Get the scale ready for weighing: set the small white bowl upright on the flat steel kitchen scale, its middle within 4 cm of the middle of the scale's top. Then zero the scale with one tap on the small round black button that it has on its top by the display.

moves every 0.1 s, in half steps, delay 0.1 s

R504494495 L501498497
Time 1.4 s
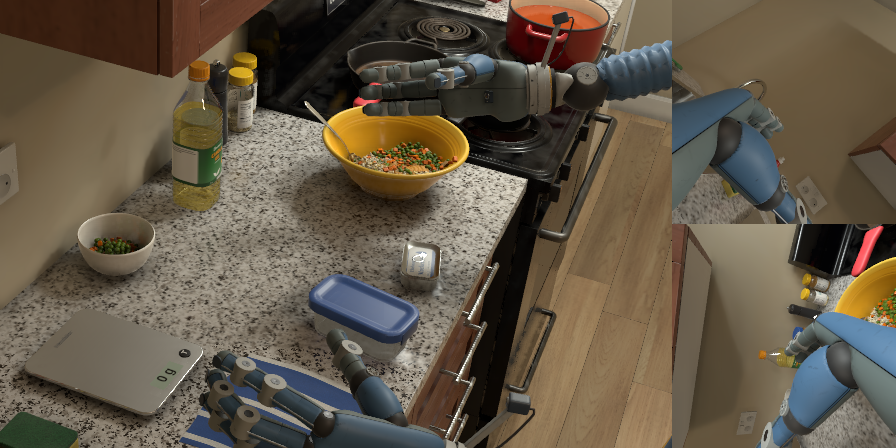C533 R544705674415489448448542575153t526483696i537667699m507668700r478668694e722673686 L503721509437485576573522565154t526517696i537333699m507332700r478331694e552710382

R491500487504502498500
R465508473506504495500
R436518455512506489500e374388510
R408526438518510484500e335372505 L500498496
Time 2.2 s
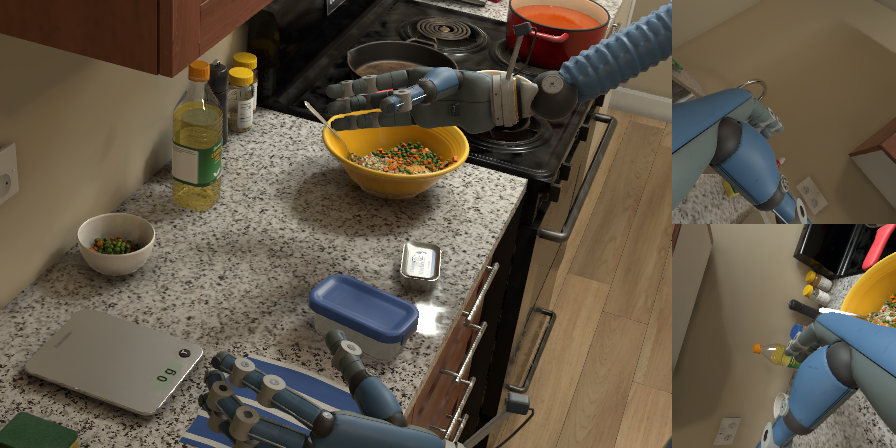C533 R526712663412504453458536583153t526483696i537667698m507668700r478669694e696653687 L503721509437485576573522565154t526517696i537333699m507332700r478331694e552710383

R378546419533518469500e290446448
R378546419535518468500e294464439
R381548420535518468500e298480430
R383548424533518469500e300480413
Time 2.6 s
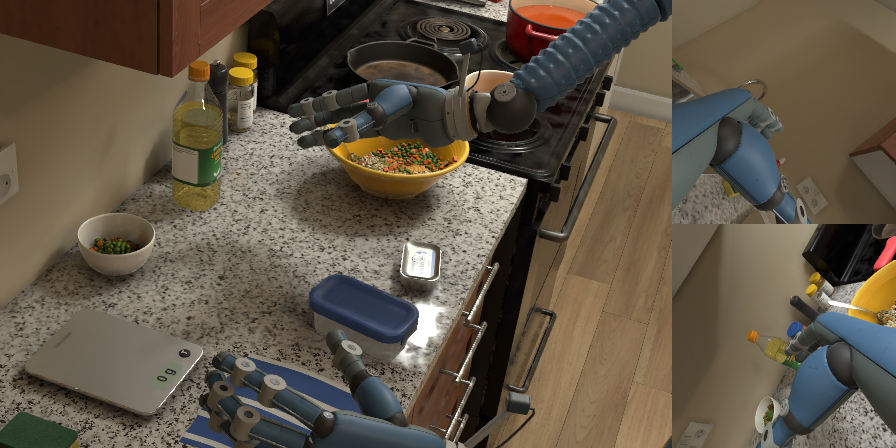C533 R508720653410525464471527592153t526483696i537667698m507668700r478669694e667644681 L503721509437485576573522565154t526517696i537333699m507332700r478331694e552710383

R386550425532516470500
R386550429530516471500
R384552430531516473500
R384556434531516473500
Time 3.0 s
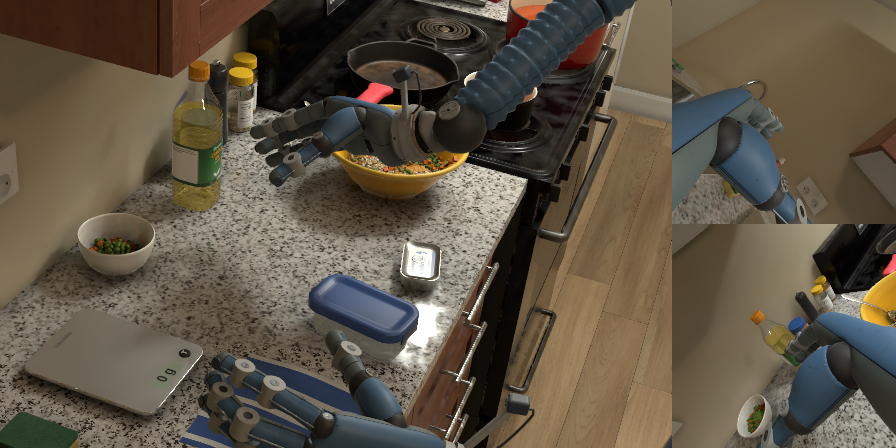C533 R490730643413543477482515597153t526483696i537667698m507668700r478669694e640640667 L503721508437485576573522565154t526517696i537333699m507332700r478331694e552710383

R386562438530516475500
R394564445526514477500
R406564455524512481500
R423558466519510485500
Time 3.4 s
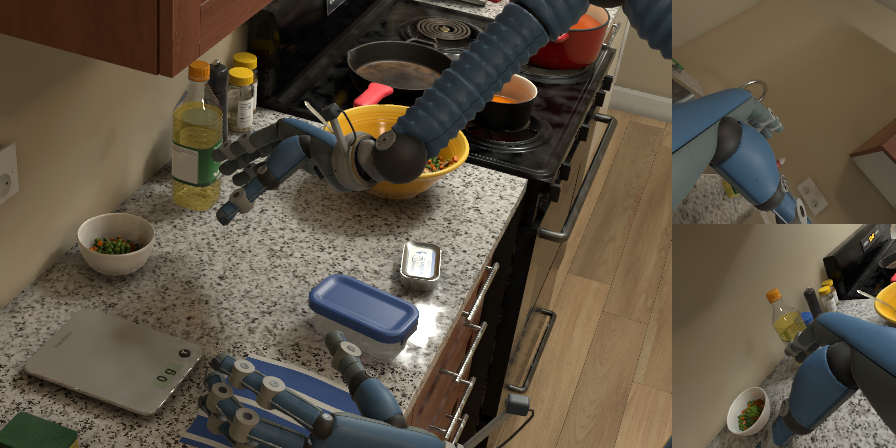C533 R473740635418557490490503599153t526483696i537667698m507668700r478669694e614639646 L503721508437485576573522565154t526517696i537333699m507332700r478331694e552710383

R443548478515508490500
R467530488
hold
hold
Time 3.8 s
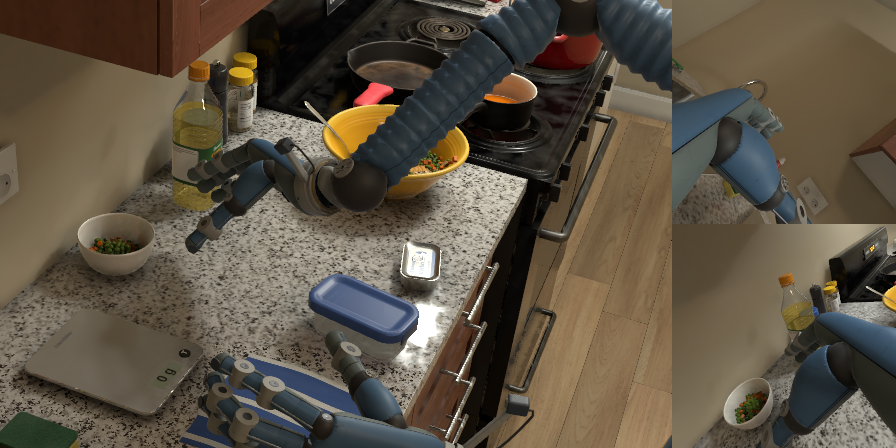C533 R464748631421562498494496600153t526483696i537667698m507668700r478669694e602646632 L503721508437485576573522565154t526517696i537333699m507332700r478331694e552710383

hold
hold
hold
hold
hold
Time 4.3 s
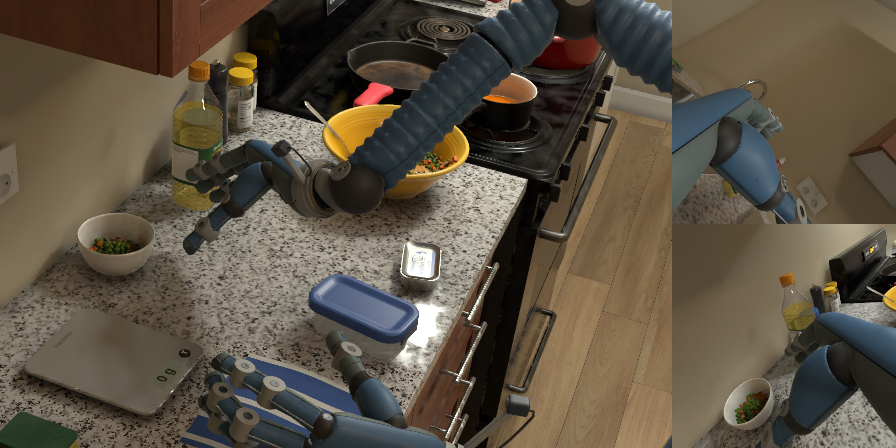C533 R464749631421562498494496600153t526483696i537667698m507668700r478669694e601647631 L503721508437485576573522565154t526517696i537333699m507332700r478331694e552710382

R505496504
R505494506
hold
hold
hold
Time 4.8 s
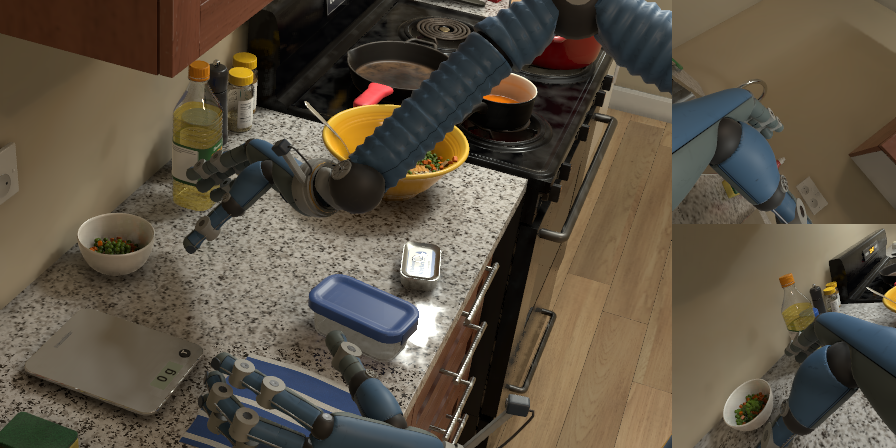C533 R464748632421562498494496600153t526483696i537667698m507668700r478669694e601647631 L503721508437485576573522565154t526517696i537333699m507332700r478331694e552710382

hold
R479510502t500503501i500497501m500497500r500497500
R448524505t500506502m500498500
R414542504t500502501m500497500
R393552507
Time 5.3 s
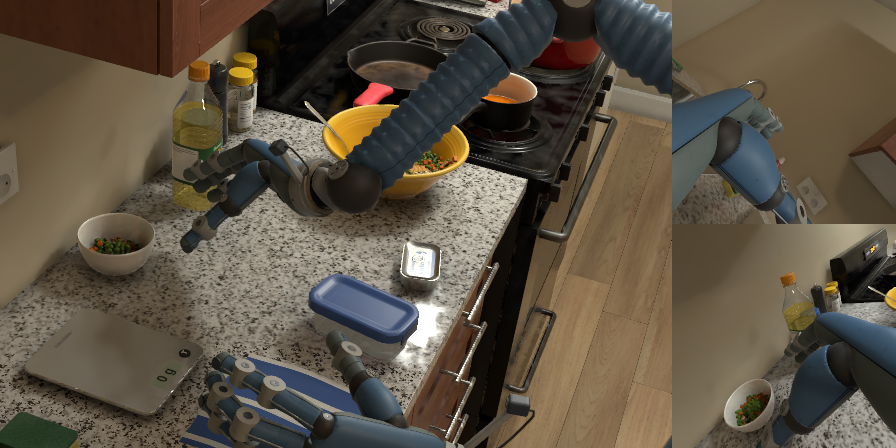C533 R462749632421562498494496600153t526485697i537665699m507666700r478666694e600649630 L503721508437485576573522565154t526517696i537333699m507332700r478331694e552710382

R387558505
R392558505
R404554503
R420546502500502504500
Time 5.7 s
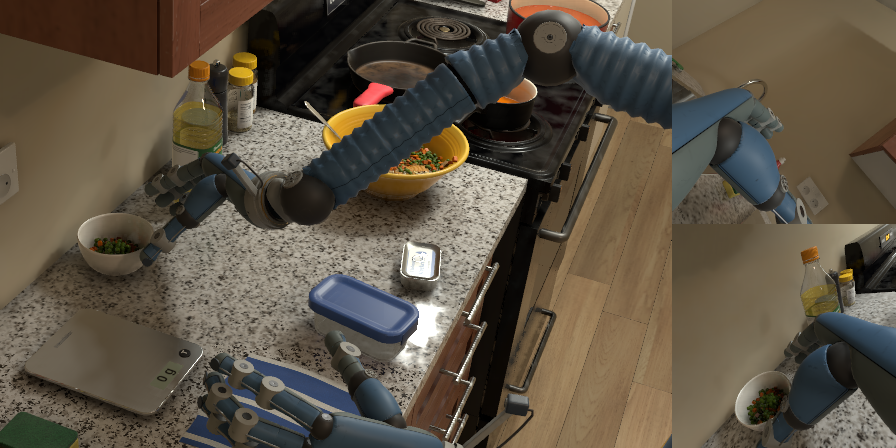C533 R444759633422563497494496600153t526485697i537664699m507665699r478666694e592664621 L503721508437485576573522565154t526517696i537333699m507332700r478331694e552710383

R439538500
R457530500
R476518501
hold
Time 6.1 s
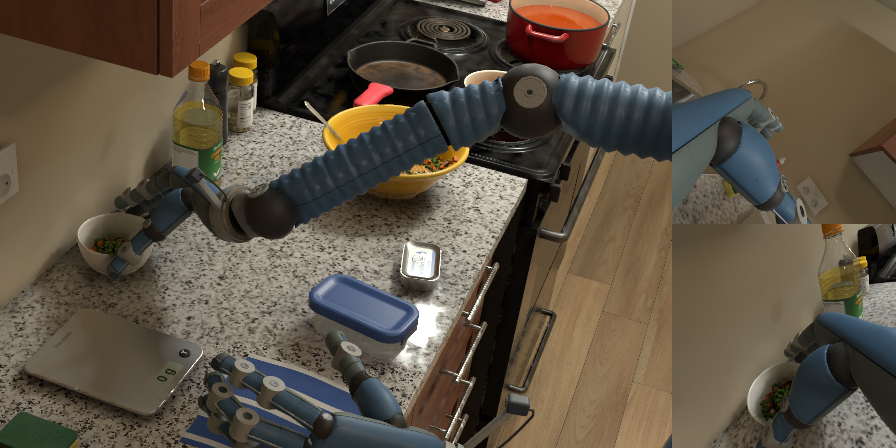C533 R433766633422563497494497600153t526485697i537664699m507665700r478666694e587680611 L503721508437485576573522565154t526517696i537333699m507332700r478331694e552710382

L504496503
hold
hold
hold
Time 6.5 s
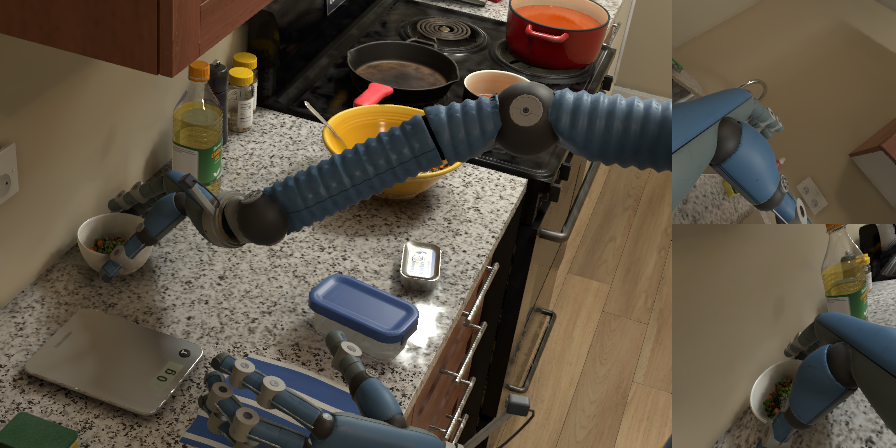C533 R431767633421562498494496600153t526485697i537664699m507665700r478666694e587684608 L503721508437485576573522565154t526517696i537333699m507332700r478331694e552710382

Rt500505501i500495500m500496500r500496500
Rt500513501i500487500m500488500r500488500
Ri500488500m500488500r500488500
Rt500502501i500489500m500488500r500488500
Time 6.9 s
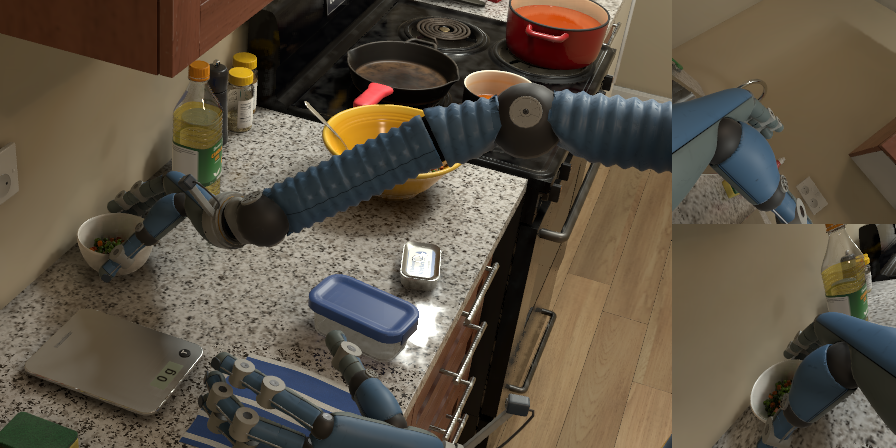C533 R431767633421562498494496600144t526489697i537657700m507660699r478661694e587685608 L503721508437485576573522565154t526517696i537333699m507332700r478331694e552710383

R507496501t500494500i500501500m500488500r500488500
Rm500488500r500488500
Rt500498500i500497501m500501500r500497500
Rt500506502i500492501m500503500
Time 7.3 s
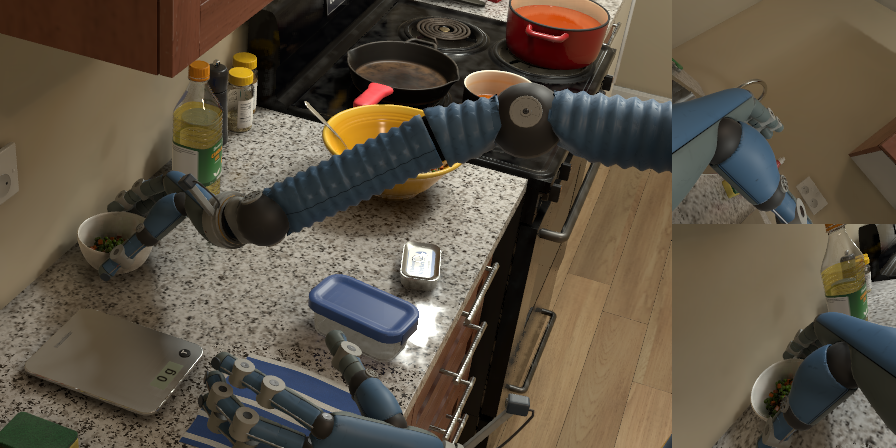C533 R431767634421562498494496600135t527489698i537654699m507645699r478644694e587684608 L503721508437485576573522565154t526517696i537333699m507332700r478331694e552710383

R506496499t500514503i500489501m500502500
Rt500516503i500489500m500497500r500499500
Rm500496500
Ri500491501m500497500r500498500
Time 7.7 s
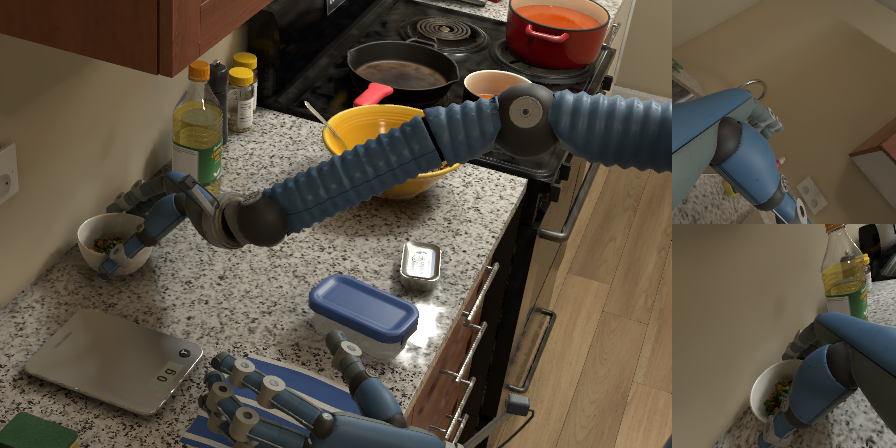C533 R431767633421562498494496600124t527497700i537648700m507646700r478645694e587685608 L503721508437485576573522565154t526517696i537333699m507332700r478331694e552710383

R507492501t500507501i499490501m500497500r500497500
R508476498i499489501
R509458495
R508432485t501508501
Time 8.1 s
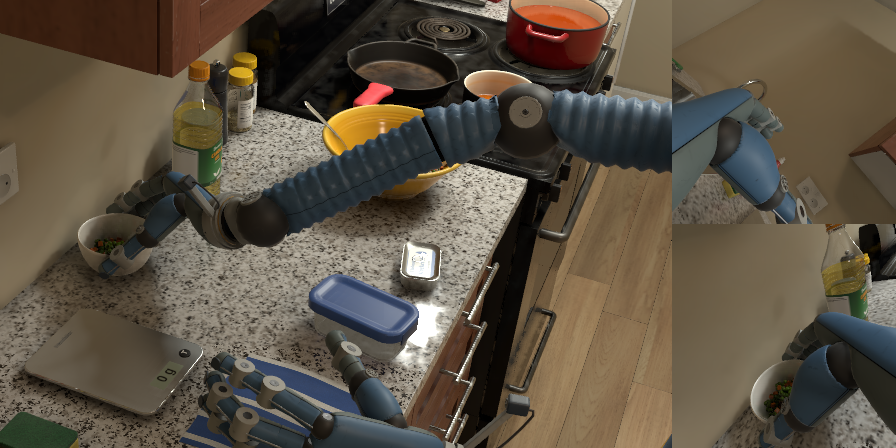C533 R431767633421562498494496600120t526498700i537647700m507643700r478642694e587684608 L503721508437485576573522565154t526517696i537333699m507332700r478331694e552710382

R508416473
R512420458
R511434449
R512458458
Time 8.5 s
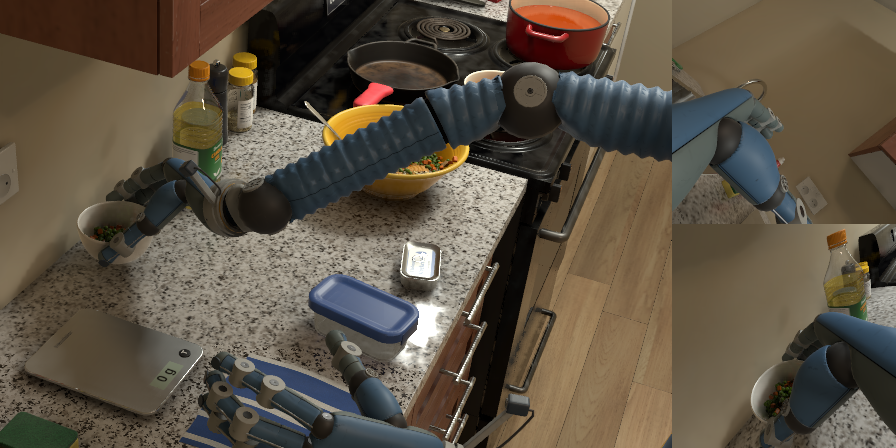C533 R431758630421561498495496600120t525499700i536646700m507642700r478642694e587676609 L503721508437485576573522565154t526517696i537333699m507332700r478331694e552710382

hold
R506486490
hold
hold
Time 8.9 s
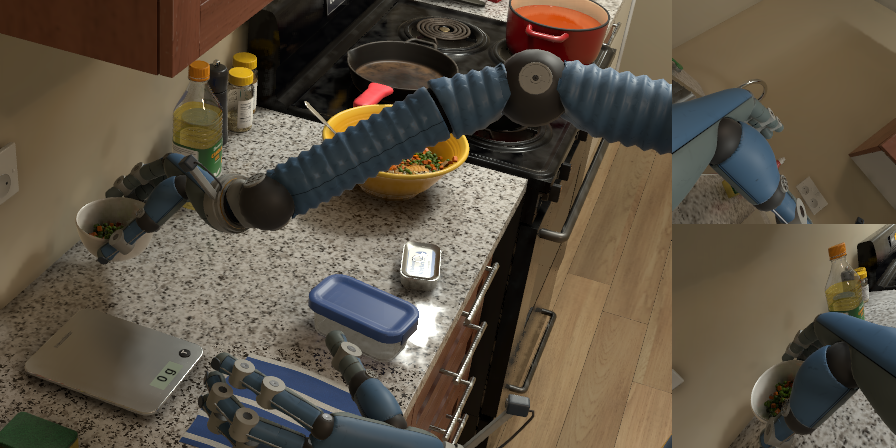C533 R432753625421562499495496600120t525499700i536646700m507642700r478642694e587671608 L503721508437485576573522565154t526517696i537333699m507332700r478331694e552710383

hold
L504496500
Rt503508501m500498500r500499500
R505494497500498500500
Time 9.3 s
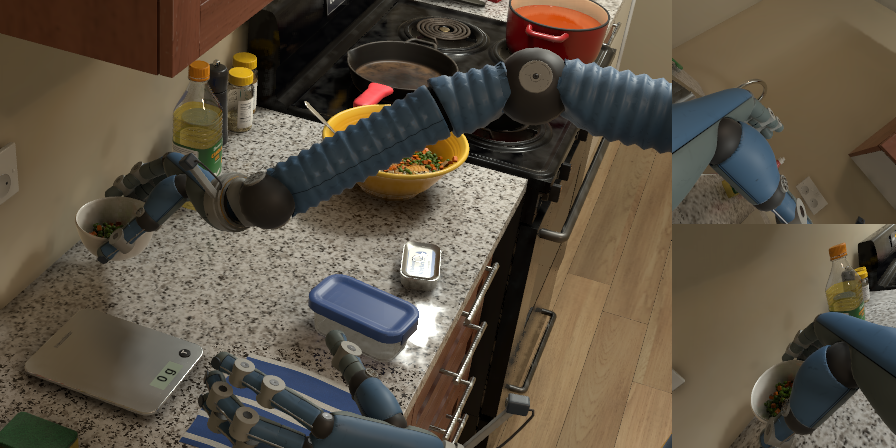C533 R432753625421561498495496600120t525499700i536646700m507642700r478642694e587671608 L503721508437485576573522565154t526517696i537333699m507332700r478331694e552710383

R508492477500496500500
R512488453500492500500t501509501i500489501r500499500
R514484420500486500500
R516482397500478500500
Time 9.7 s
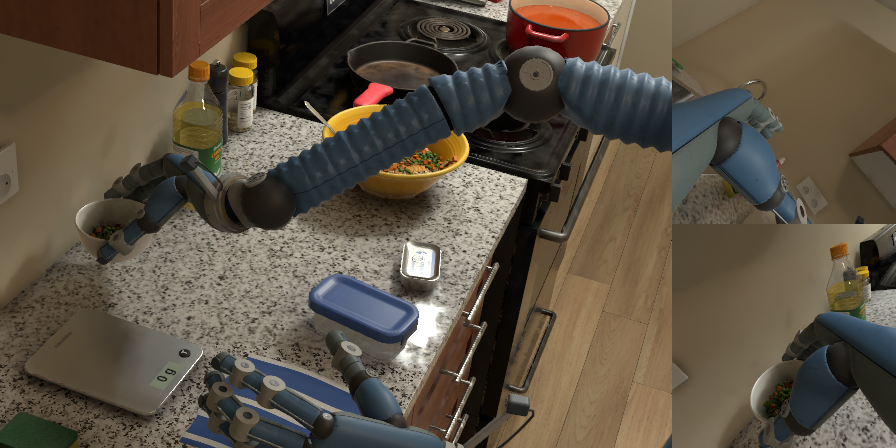C533 R432753622421562497493496600118t526499700i536646700m507641700r478641694e587670608 L503721508437485576573522565154t526517696i537333699m507332700r478331694e552710382

R517484382500472500500
R518490375499468498500e500484496
R520492374499466498500
R519496373499466498500
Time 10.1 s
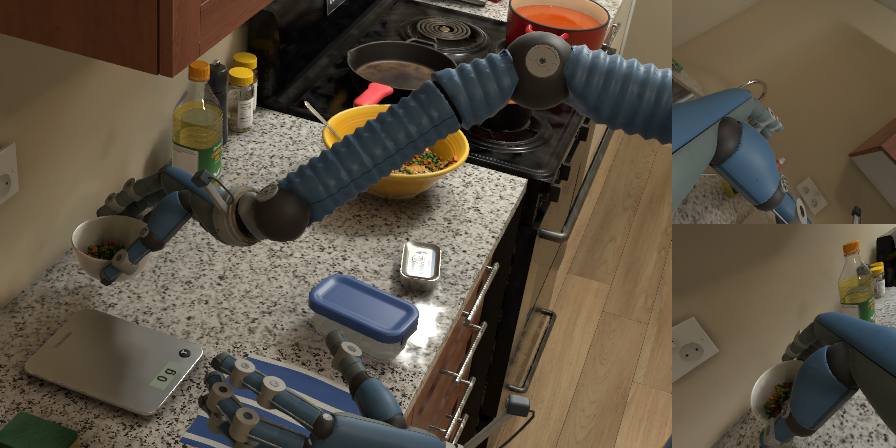C533 R434751605422561488481495598118t526499699i536645700m507641700r478640694e587664608 L503721508437485576573522565154t526517696i537333699m507332700r478331694e552710382

R519502373499466498500
R519508373497468499500
R517520382497474499500
R516530397498480501500
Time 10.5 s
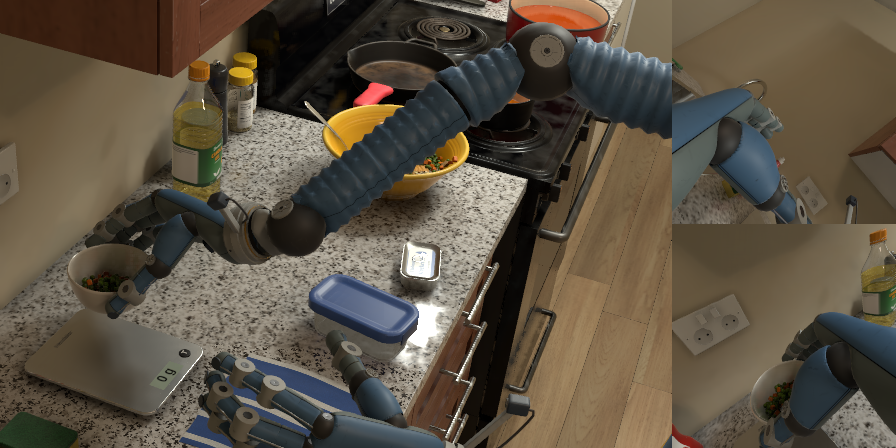C533 R436752586426562475465495594118t526499699i537645700m507641700r478640694e588660607 L503721508437485576573522565154t526517696i537333699m507332700r478331694e552710383

R514542423
R511548449
R508542473
R508534489
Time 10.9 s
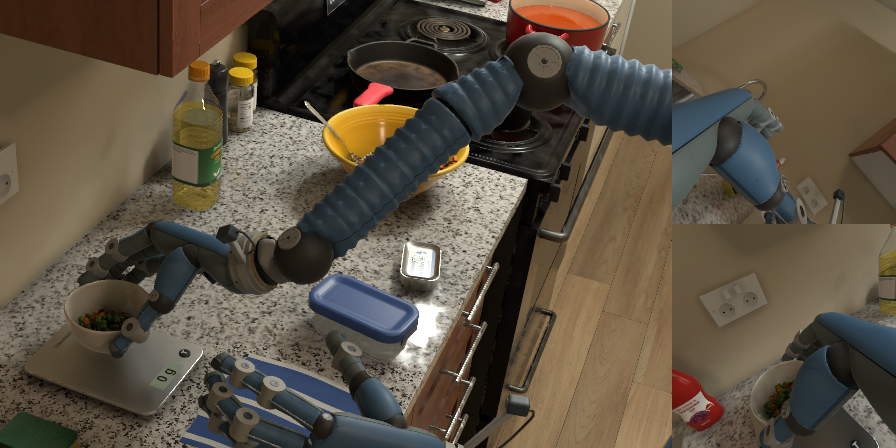C533 R438758572428562469458496590118t526499699i536645700m507641700r478640694e586664603 L503721508437485576573522565154t526517696i537333699m507332700r478331694e552710383

R507520496t503509501i500489500m500498500r500499500
hold
hold
R505496502499500498500
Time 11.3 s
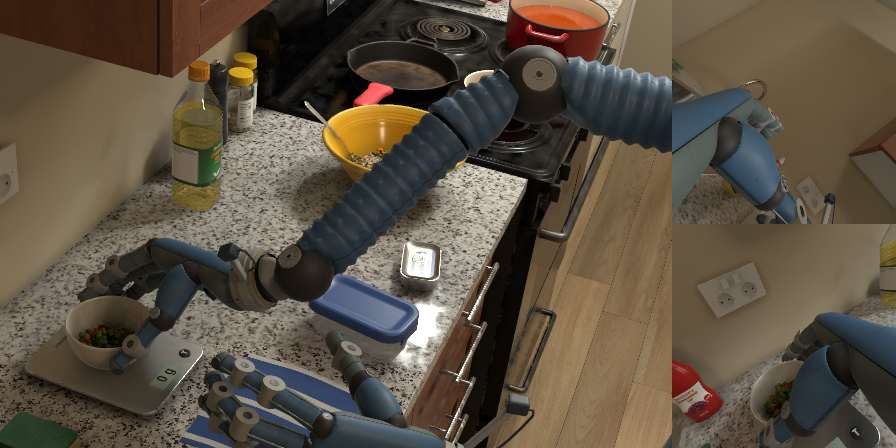C533 R438762570428561469457496590117t527499699i537644700m507640700r478640694e586667602 L503721508437485576573522565154t526517696i537333699m507332700r478331694e552710383

hold
hold
hold
R503500501t501507501i500493501
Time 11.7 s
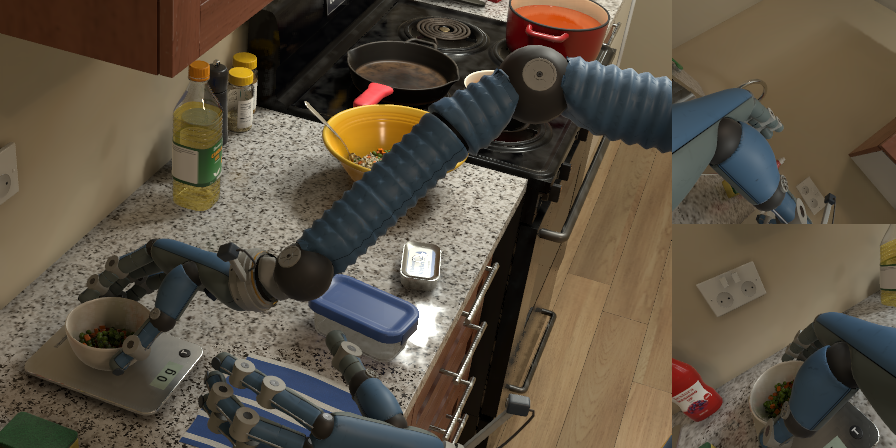C533 R438763570428562468457496590117t527499699i537644700m507640700r478640694e586667602 L503721508437485576573522565154t526517696i537333699m507332700r478331694e552710383

R503502501t500502500i500498500m500499500
Rt500499500i500501500m500501500r500501500
Rt500498500i500502500m500503500r500503500
Rt500497500i500503500m500504500r500504500
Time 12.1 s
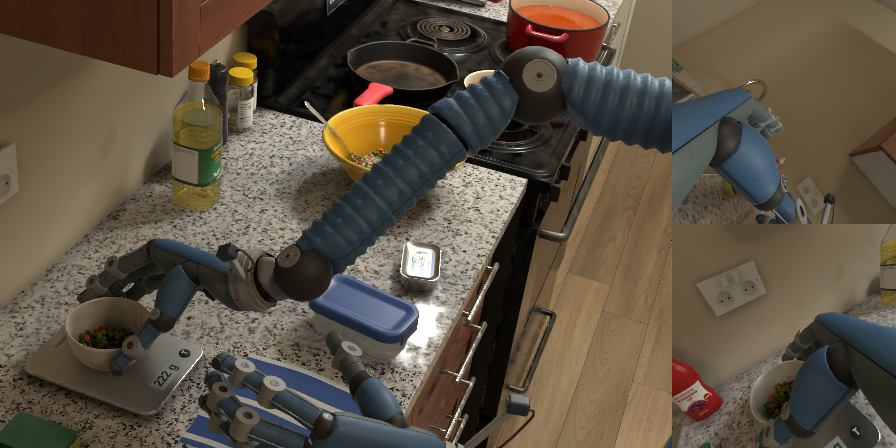C533 R438763570428562468457496590119t527498699i537645700m507640700r478640694e585667602 L503721508437485576573522565154t526517696i537333699m507332700r478331694e552710383

R506498503t500497501i500504500m500505500r500505500
R517490507t500489498i500515500m500520500r500516500
R533482515t500487497i500519499m500524500r500523500
R559466526t500488496
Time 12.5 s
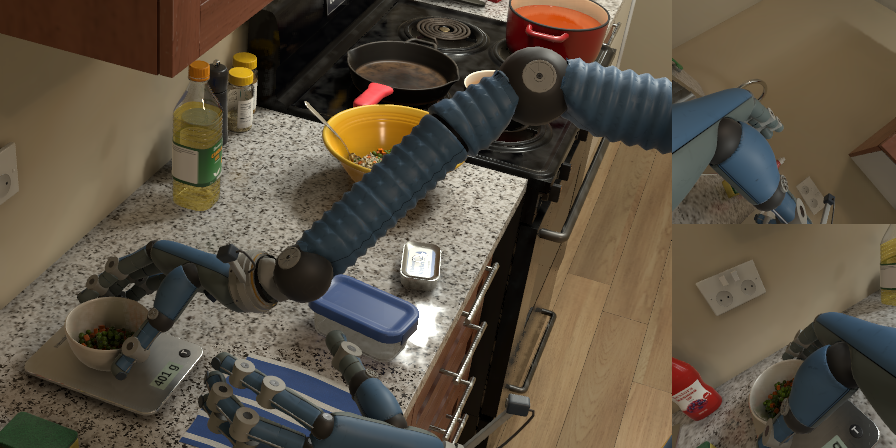C533 R439763570428562468457496590134t527491699i537653700m507648700r478647694e586667602 L503721508437485576573522565154t526517696i537333699m507332700r478331694e552710383

R581454534t500495498r500511500
R598440541r500505500
R604434543t500502501
R596436540
